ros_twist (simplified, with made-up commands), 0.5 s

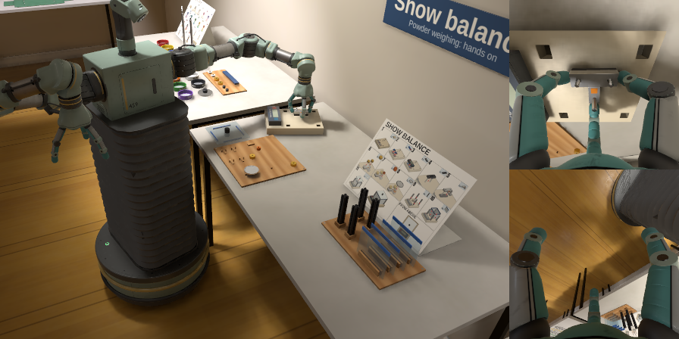R 339 -328 305, 0 0 -100, 0 100 0, 142, tips 0 -82 147, 71 41 147, -71 41 147. L 250 723 56, 2 -2 -100, 14 99 -1, 68, tips 0 46 147, 39 -23 146, -29 -17 145. Base. Camera 1520 -662 1029, -62 54 -58, 64 77 2

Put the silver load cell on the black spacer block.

right_twist: {linear: {x: 0.000, y: 0.000, z: 0.000}, angular: {x: 0.00, y: 0.00, z: 0.00}}
right_gripper: {position: 0.142}
right_thumb: {thumb_x: 0.000, thumb_y: 0.000, thumb_z: 0.000}
right_index: {index_x: 0.000, index_y: 0.000, index_z: 0.000}
right_middle: {middle_x: 0.000, middle_y: 0.000, middle_z: 0.000}
left_twist: {linear: {x: 0.000, y: 0.000, z: 0.000}, angular: {x: 0.00, y: 0.00, z: 0.00}}
left_gripper: {position: 0.090}
left_thumb: {thumb_x: 0.000, thumb_y: 0.027, thumb_z: 0.001}
left_index: {index_x: 0.024, index_y: -0.016, index_z: 0.001}
left_middle: {middle_x: -0.033, middle_y: -0.019, middle_z: 0.004}
cmd_vel: {linear: {x: 0.000, y: 0.000}, angular: {z: 0.000}}
